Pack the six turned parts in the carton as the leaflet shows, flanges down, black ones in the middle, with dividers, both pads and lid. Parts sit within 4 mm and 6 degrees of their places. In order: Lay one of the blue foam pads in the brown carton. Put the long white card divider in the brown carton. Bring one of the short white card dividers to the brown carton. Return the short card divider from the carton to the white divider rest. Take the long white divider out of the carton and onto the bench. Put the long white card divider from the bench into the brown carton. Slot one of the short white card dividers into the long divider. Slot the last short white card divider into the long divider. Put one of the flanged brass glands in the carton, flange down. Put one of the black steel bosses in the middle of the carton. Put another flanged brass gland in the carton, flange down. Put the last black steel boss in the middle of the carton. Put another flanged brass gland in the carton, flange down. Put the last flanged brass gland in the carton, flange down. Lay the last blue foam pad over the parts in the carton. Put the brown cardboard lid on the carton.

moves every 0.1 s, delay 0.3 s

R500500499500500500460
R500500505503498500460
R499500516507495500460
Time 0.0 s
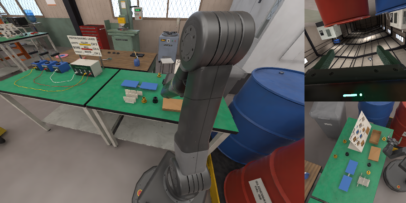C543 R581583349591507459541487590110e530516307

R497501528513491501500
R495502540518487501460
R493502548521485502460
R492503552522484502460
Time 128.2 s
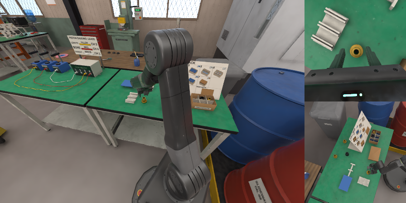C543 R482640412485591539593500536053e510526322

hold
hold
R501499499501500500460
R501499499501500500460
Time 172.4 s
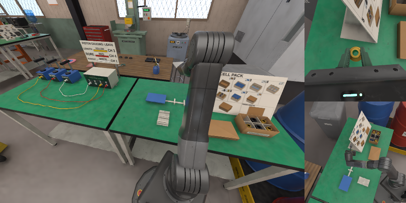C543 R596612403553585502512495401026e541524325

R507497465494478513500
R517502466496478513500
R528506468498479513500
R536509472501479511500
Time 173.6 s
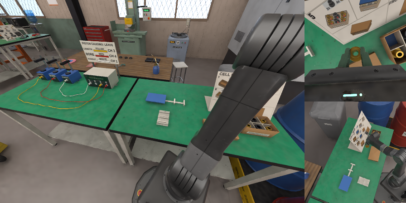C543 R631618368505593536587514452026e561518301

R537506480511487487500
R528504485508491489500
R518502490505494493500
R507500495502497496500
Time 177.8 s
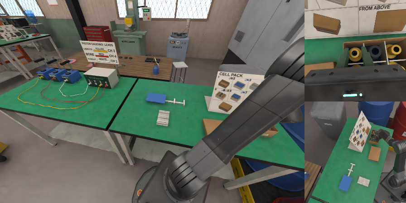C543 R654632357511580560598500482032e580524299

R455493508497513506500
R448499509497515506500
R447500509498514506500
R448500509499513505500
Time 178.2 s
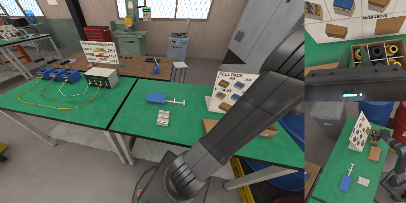C543 R645624359513581557596504472026e567518297

R448500509501512505500
R448499509503510505500
R448499509504509505500
R448499511506508506500
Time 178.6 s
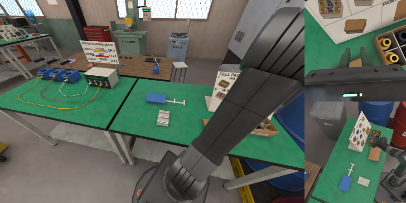C543 R620625363518584551586512451026e551514292

R448499512507506506500
R448499512508505507500
R447499513509505508500
R448498515509504509500
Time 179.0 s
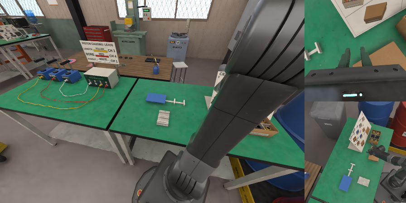C543 R600624367518582555579521442026e541512286

R448498518509502510500
R448498520509502512500
R448498522509502513500
R448498524509502513500
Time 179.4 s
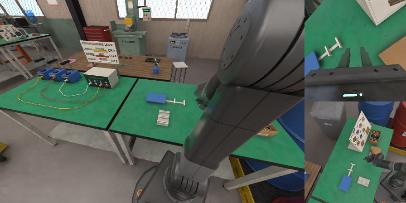C543 R577624374513576564572537441026e537511281

R448498524509503514500
R449497525509503514500
R449496526509503515500
R449496526508503515500
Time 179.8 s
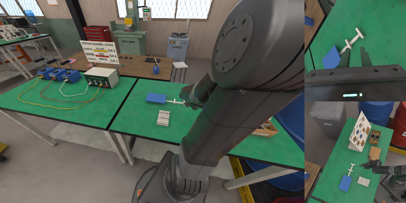C543 R555624383502568573561558445026e535512285

R449496526508504515500
R450496526508505515500
R451497525508506514500
R452500524507508514500
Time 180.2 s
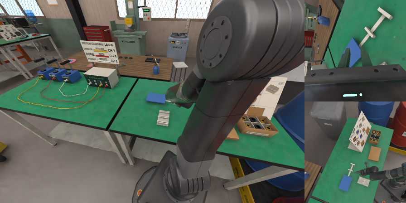C543 R530623395492556582540577451026e531513294

R454504522506511514500
R458514516503515513500
R464524507500517511500
R477533494496517507500
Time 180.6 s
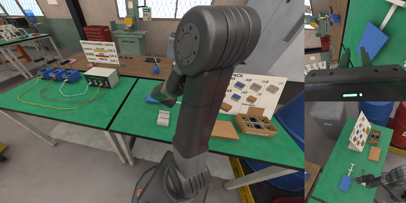C543 R511623405492546588520588456026e522516305

R490537484494516504500
R498530484494512502500
R500519488495508501500
R501509494
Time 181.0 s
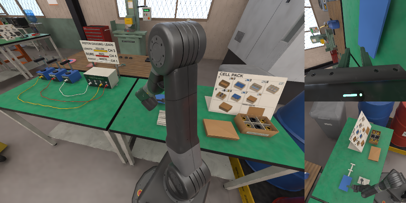C543 R498635405509548587496588452026e510523316

hold
R500500499500500500500
hold
hold
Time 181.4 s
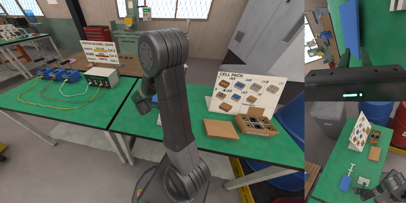C543 R498642401517553583490585448026e507525319

R501499500
hold
R502499500
R503500500
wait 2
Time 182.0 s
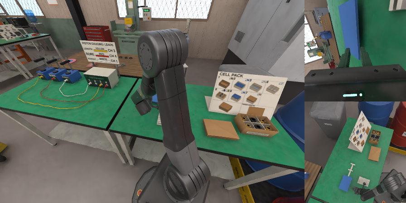C543 R498642401517553583490585448026e507525318

R502506504
R504512510500501500500
R504511513
R504508512
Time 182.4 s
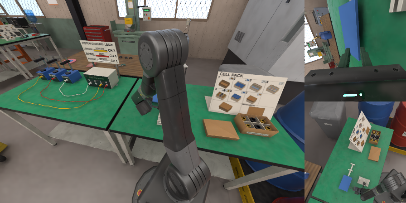C543 R498642402517553583490585448026e506526320

R503505510
R502502509
hold
hold
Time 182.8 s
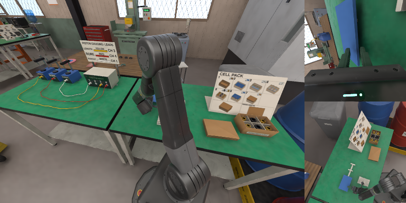C543 R500647407518553583489585448026e505529326

R501499499500500500474
hold
hold
hold
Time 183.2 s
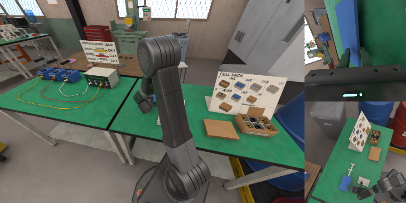C543 R500647409518553583489585448026e505529326

hold
hold
hold
hold
R501494499504500499500
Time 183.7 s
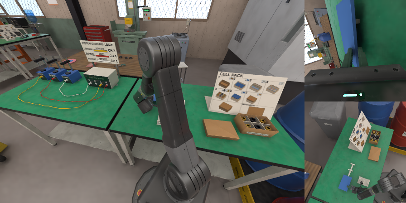C543 R500647409518552584489585449013e505529326

R501484499510500498500
R501478499516500497500
R503472500520500496500
R511463502520499496500
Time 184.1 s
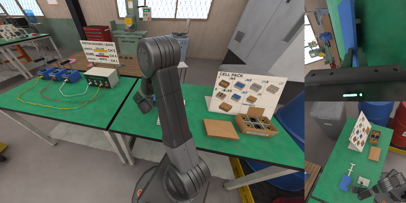C543 R500645409518547586490588454011e503530325

R522454504519498498500
R529451505516498499500
R532451506513498499500
R533451507511498499500
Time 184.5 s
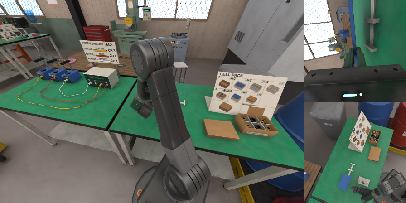C543 R505628410518517597496599483007e503529324

R533453506511498500500
R533453506512498499500
R533453505512498498500
R534454504512499498500
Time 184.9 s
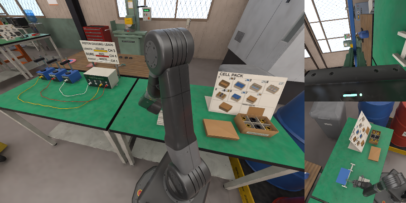C543 R517610413515502599497600499007e515522317

R536454504511500498500
R538456503511500497500
R540459501510500496500
R544466499508501496500
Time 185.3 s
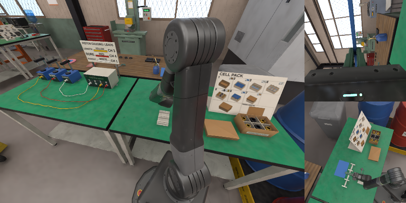C543 R532589416513484598499599516007e525518310

R548473496507502495500
R551480493505503494500
R553486490503504494500
R554490488501504494500
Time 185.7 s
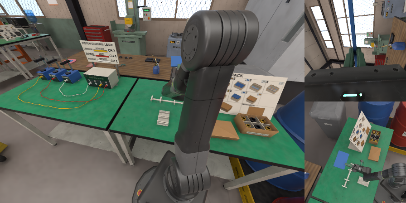C543 R553571417512470595507595530007e534516306

R554494486500504495500
R554497484499504495500
R552499482498505495500
R551500478498505495500
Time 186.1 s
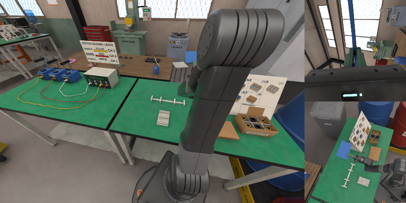C543 R577567412514467593517594531007e541516305

R549500474498504495500
R548500470497504496500
R546501468496504497500
R544501467496504497500
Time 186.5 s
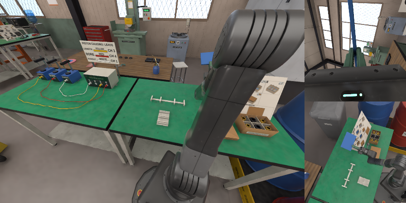C543 R600567403517469593526593527007e550516303

R543501466496505496500
R542503464495505497500
R541507464494504498500
R539514463494503500500
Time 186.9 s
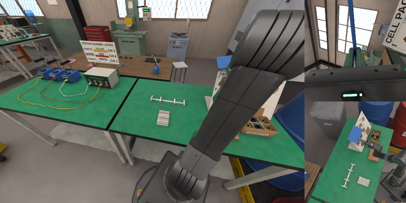C543 R620568389521474594532593519007e556516298

R536521463493503502500
R531527464492502503500
R527533466491501505500
R523539467490501507500
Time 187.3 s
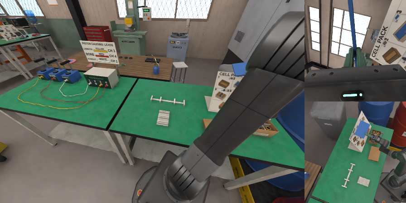C543 R635572374525481595534594509007e565517294

R519542469491500508500
R516544470491499508500
R514546471491498509500
R512547472492498510500
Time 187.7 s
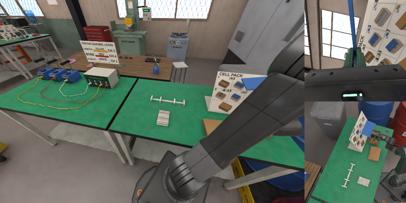C543 R647588359528497596526597496007e576521290

R512547472493497510500
R512544473493497510500
R510540475494498509500
R507529482496498506500
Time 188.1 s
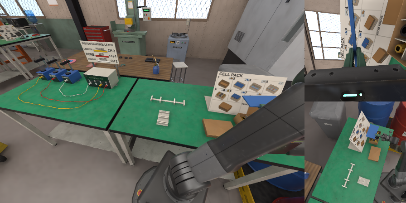C543 R653609347524513596512598484007e591528285

R504519489497499504500
R501509495
hold
hold
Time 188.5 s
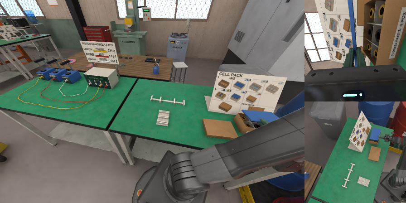C543 R658625337518522596501597477007e601534280

hold
hold
R498499500
R497499500
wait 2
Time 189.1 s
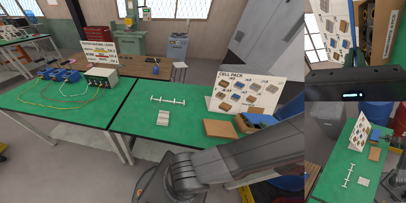C543 R658626336518523595500597476007e601535279

hold
R499504500500499500500
R500508501
R500509502500499501500
R499508502
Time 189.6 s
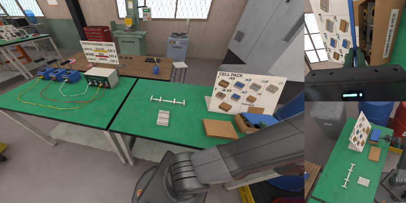C543 R658627336518523596500597476007e602535279

R498506502
R497504502500500501500
R498503502
R499502501500500502500
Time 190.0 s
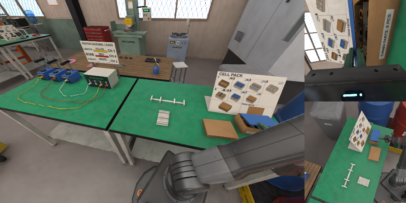C543 R658631337517524596500597476007e605537280

R500501501501500502500
R500501501501500502500
R500501502
R500500504
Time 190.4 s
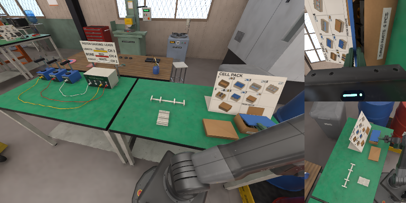C543 R658632338516524596497597476007e606538280

hold
hold
hold
hold
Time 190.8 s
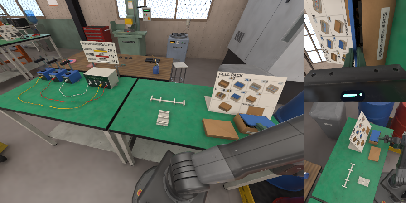C543 R658632339516523596496597477007e606539281

hold
hold
hold
R499498503500499500515
R499497503500499500513
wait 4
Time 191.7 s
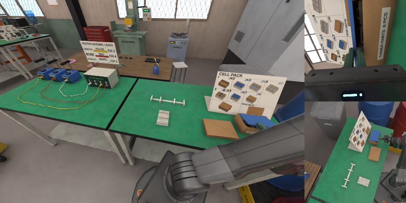C543 R658632339516524596495597477015e606538281

hold
hold
hold
R499499500497500501500
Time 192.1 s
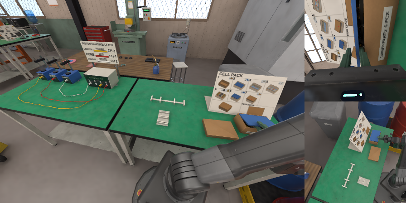C543 R658632339515524596496597477020e606539281

R499499500493500501500
R499499500491500501500
R499500499491500501500
R499500499491500501500
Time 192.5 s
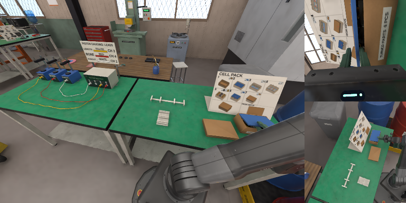C543 R658632339515530594494595470020e604537281

R498499499491501502500
R498498498491501502500
R498499495491500502500
R498498493491500502500
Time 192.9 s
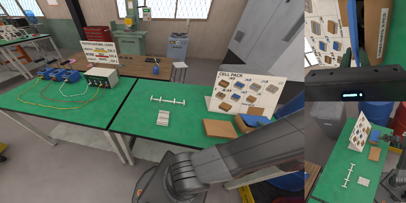C543 R658632339515542590492591459020e599533281

R497496491491500501500
R497490491492499501500
R497484491494500501500
R497482493
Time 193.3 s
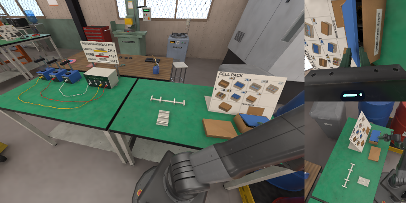C543 R658631336514554583490584447020e594529280

R497483495
R499490497500499500500
hold
R499499501
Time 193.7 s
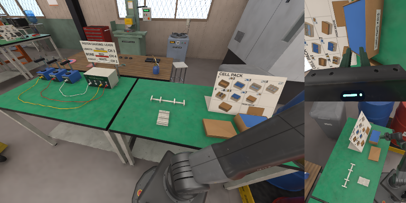C543 R657624332513558580489581443020e587525278

hold
hold
hold
R496499503500500495500
R493499507499500488540
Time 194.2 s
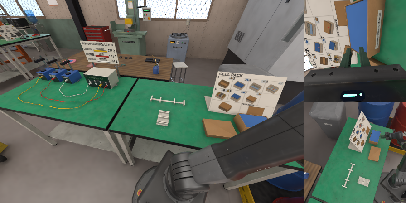C543 R657623332513558580489581443020e587525277

R490499511498500482540
R488499512496500478540
R486499513493499476540
R486499513490498476540
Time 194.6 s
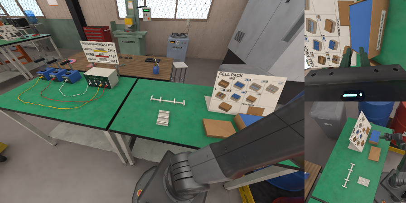C543 R655623335522557580503581442020e582523280

R486500512488497477526
R485500512486495478500
R484500513485494479500
R484500513483493481500
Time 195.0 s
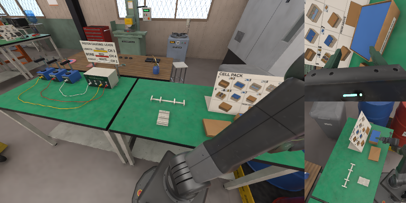C543 R649623341541556572535563431080e572519286

R483501514482492483500
R482501514482491484500
R481502515481489486500
R480503516480487489500
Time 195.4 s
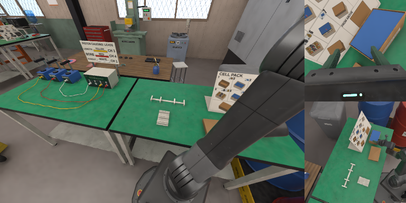C543 R641624347550560562557531424080e562516291

R478507516480485492500
R479509515481485495500
R487506512486489498500
R490506508492492500500e508501500
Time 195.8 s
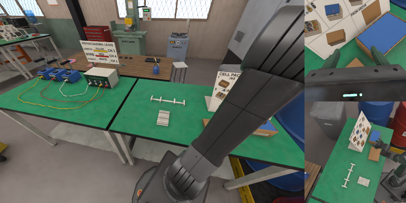C543 R634625353549569554573502432080e555515293

R491506506495493502500e511502497
R490507505495493503500
R489507504495494502500
R491506504495494502500
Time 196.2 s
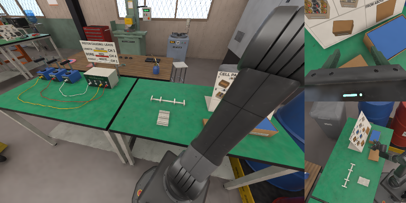C543 R629628358543576549581490443080e556515294

R490507506495492503500
R487512506493489505500
R485515508491486507500
R484517508491484508500
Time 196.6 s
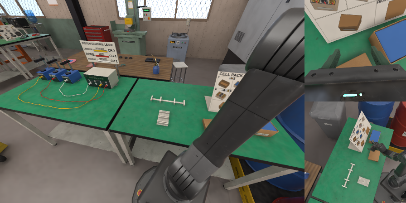C543 R625631360536581547587488452080e560516292

R483519508492483510500
R484516508494485509500
R489511506496488507500
R493505503498493505500
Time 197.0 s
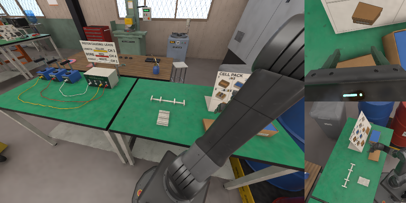C543 R617639364514590541597495478080e566518296

hold
hold
R499500499
hold
